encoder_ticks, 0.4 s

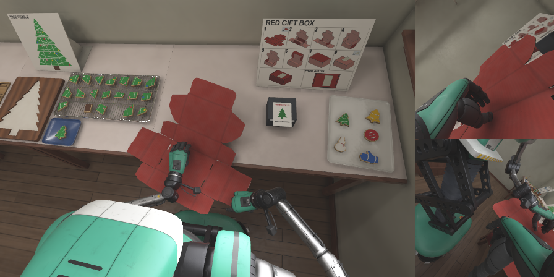R joints -41 73 17 136 94 -62 -73, 232 -219 796, 0 0 -100, -17 99 0, 71, tips 15 -12 123, 16 103 124, 6 44 74, -10 40 67, -21 39 60. L joints 20 34 -66 119 -58 -67 85, 456 33 831, 73 -3 -69, -68 4 -73, 17, tips 14 -27 126, 21 -59 125, 4 -59 126, -12 -60 122, -27 -62 109. Torso joints 237. Base. Camera 149 -210 1764, 36 16 -92, 13 -98 -12
1577,2874,2246,3596,3120,1347,1214,71,15,-12,123,16,103,124,6,44,74,-10,40,67,-21,39,60,2275,2434,1297,3401,1391,1291,3016,17,14,-27,126,21,-59,125,4,-59,126,-12,-60,122,-27,-62,109,237,0,0,2048

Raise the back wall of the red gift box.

1579,2876,2243,3595,3121,1349,1214,71,16,-12,124,15,105,124,6,44,75,-10,41,66,-21,39,59,2331,2560,1329,3454,1605,1444,2958,20,14,-25,126,21,-59,125,4,-59,126,-12,-60,122,-27,-62,109,237,0,0,2048
